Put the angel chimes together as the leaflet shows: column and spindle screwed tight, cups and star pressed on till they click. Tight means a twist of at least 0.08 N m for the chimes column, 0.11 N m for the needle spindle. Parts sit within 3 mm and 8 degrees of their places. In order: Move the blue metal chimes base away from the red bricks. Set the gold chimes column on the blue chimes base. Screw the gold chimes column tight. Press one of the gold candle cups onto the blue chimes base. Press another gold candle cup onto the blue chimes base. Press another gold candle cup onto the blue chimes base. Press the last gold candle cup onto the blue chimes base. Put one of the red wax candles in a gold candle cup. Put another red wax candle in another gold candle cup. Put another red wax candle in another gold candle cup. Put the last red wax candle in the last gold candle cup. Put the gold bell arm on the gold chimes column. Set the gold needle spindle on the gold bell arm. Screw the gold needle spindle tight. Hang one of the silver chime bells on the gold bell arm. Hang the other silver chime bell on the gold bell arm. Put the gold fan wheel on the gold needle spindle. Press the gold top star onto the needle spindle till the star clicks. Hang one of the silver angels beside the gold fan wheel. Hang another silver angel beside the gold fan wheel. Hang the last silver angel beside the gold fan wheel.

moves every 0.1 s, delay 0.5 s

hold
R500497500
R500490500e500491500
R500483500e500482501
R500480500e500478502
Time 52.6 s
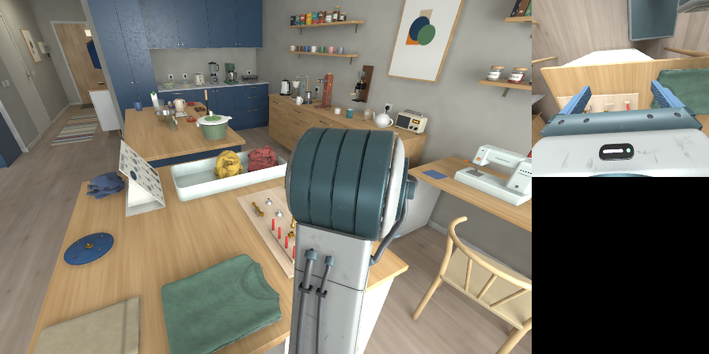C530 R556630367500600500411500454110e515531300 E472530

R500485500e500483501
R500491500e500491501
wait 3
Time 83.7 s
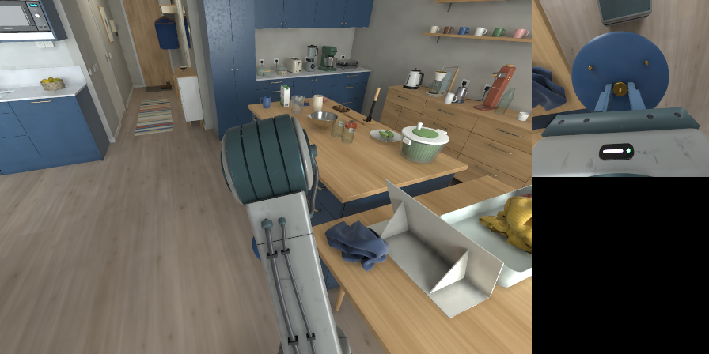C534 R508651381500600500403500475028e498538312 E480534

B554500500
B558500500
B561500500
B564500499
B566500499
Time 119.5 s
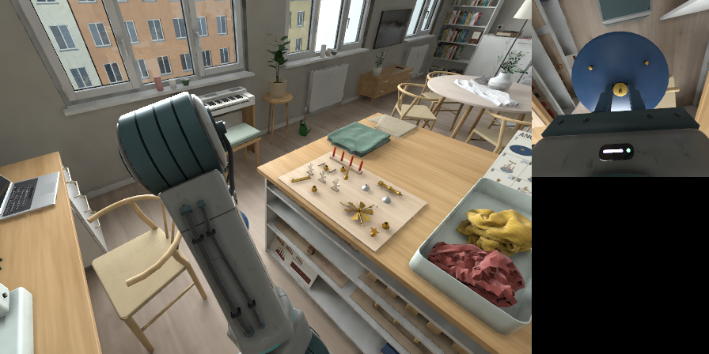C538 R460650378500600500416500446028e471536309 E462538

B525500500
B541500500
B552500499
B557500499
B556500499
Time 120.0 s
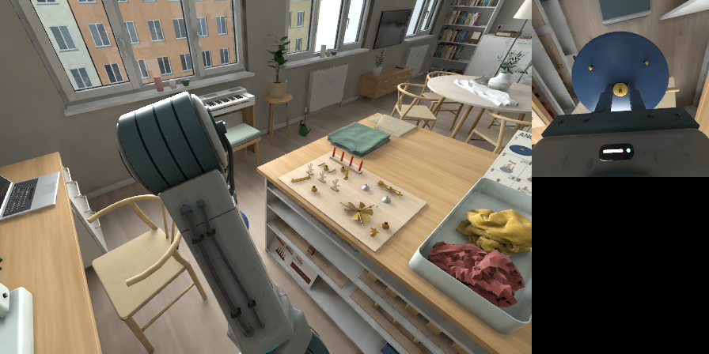C538 R460650378500600500416500446028e471536310 E462538

B549500499
B537500500
B521500500
B507500499
B502500494
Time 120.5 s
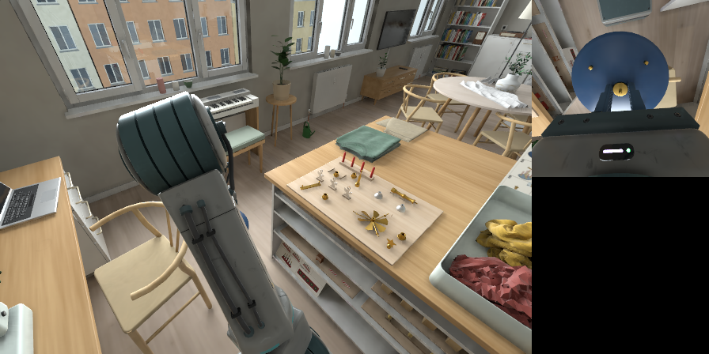C538 R460650378500600500416500446028e471536310 E462538

B505500487
B510500478
R500497502 B514499470
B518499464
B521499458
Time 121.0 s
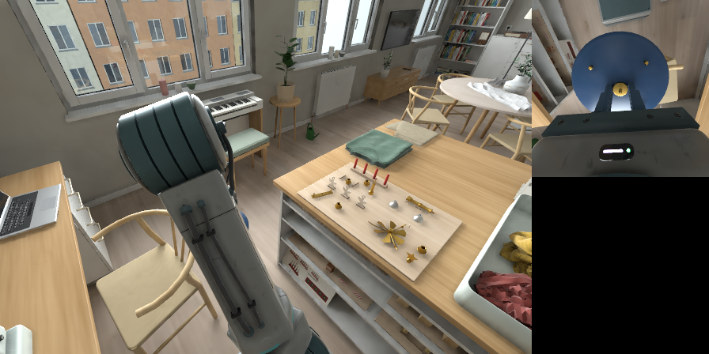C538 R460650378500600500416500446028e471536309 E462538

B524499453
B527499446
R501496500 B530498440
B533498434
B535498430
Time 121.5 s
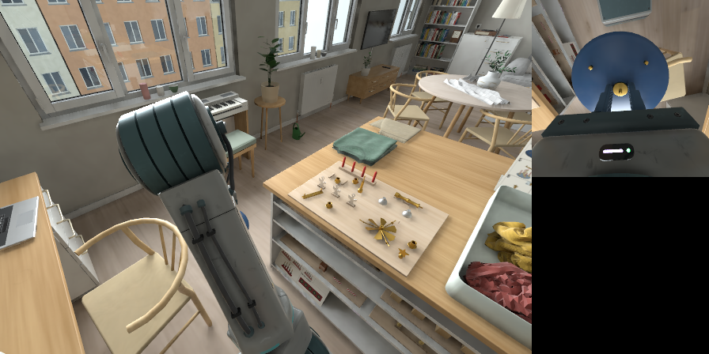C538 R460650378500600500416500446028e471536310 E462538

R501496500 B537497427
B539497422
B541497419
R501497500 B542497418
B543496414
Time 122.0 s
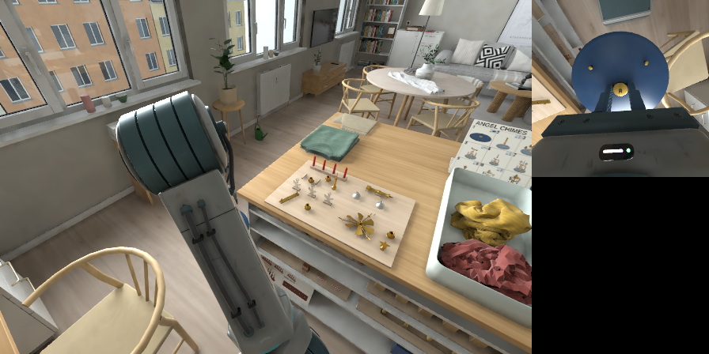C538 R460650378500600500416500446028e471536310 E462538

B543496412
B544496413
R501496500 B544496414
B544496414
B543496414
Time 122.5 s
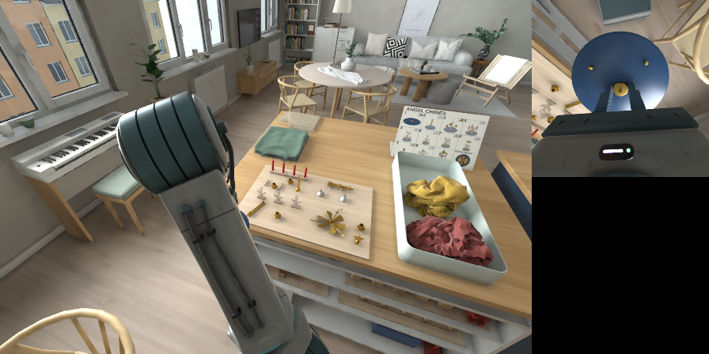C538 R461650378500600500416500446028e472536310 E462538

B543496416
B541496419
B540496422
B538497426
B536497430
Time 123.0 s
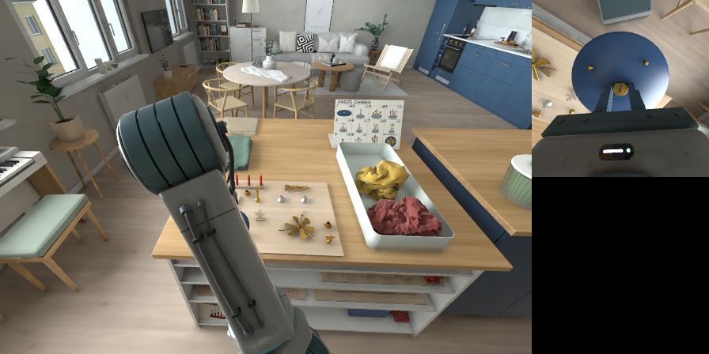C538 R461650378500600500416500446028e472536310 E462538

R500496499 B534497433
B532497437
B529498444
B526498451
B522498456
